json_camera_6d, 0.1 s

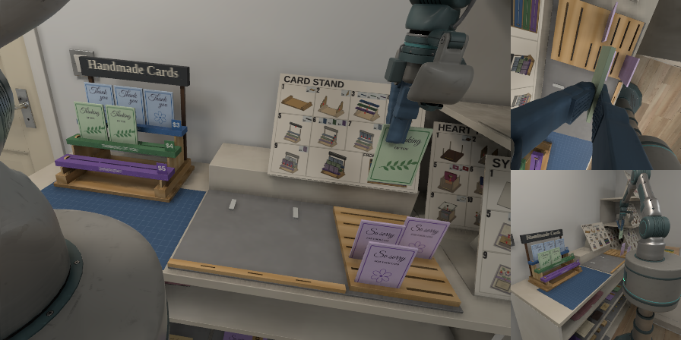R 265 -65 551, -6 87 49, -12 48 -87, 4. Base. Camera 478, 8 -89 -45
{"arm": {"position": [0.265, -0.065, 0.551], "rotation": [0.990, 0.114, -0.079, -0.124, 0.481, -0.868], "gripper": 0.004}, "base": [0.000, 0.000, 0.000]}

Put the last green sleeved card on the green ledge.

{"arm": {"position": [0.217, -0.080, 0.572], "rotation": [0.990, 0.121, -0.074, -0.124, 0.481, -0.868], "gripper": 0.000}, "base": [0.000, 0.000, 0.000]}
